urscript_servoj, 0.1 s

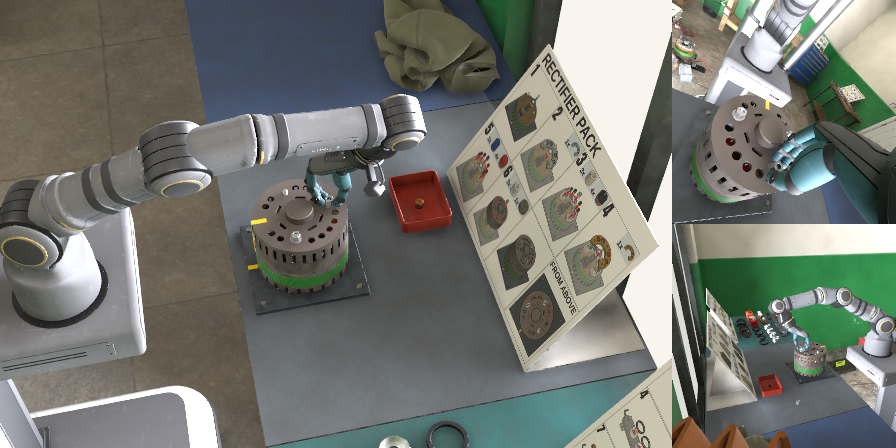R joints 18 53 29 50 1 111 -139, 496 8 133, 0 0 -100, -83 55 0, 11, tips 13 27 105, 20 50 106, 6 51 105. Torso joints 495. Base. Camera 315 -1001 1279, 12 64 -76, 98 -21 -2
servoj([0.3061, 0.9166, 0.5063, 0.8664, 0.0137, 1.9443, -2.4313])
rq_move(219)
set_thumb([0.013, 0.027, 0.105])
set_index([0.020, 0.050, 0.106])
set_middle([0.006, 0.051, 0.105])
set_torso([0.495])
set_base([0.000, 0.000, 0.0000])

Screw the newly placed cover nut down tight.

rq_move(255)
set_thumb([0.014, 0.038, 0.101])
set_index([0.019, 0.043, 0.104])
set_middle([0.005, 0.045, 0.104])
